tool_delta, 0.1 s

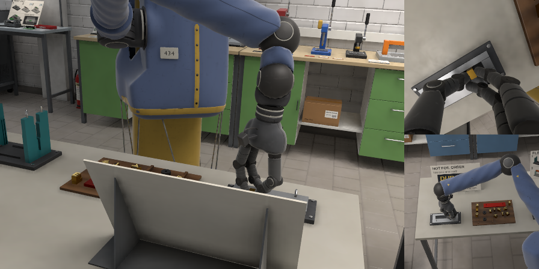R 146 440 841, -7 100 3, -61 -6 79, 0, tips 0 -13 177, 15 14 179, -15 -2 168. Base. Camera 1358, 2 35 94, 100 -4 0

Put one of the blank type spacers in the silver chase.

R500500500500500500501t500496499i500504500m500498499 B500500500
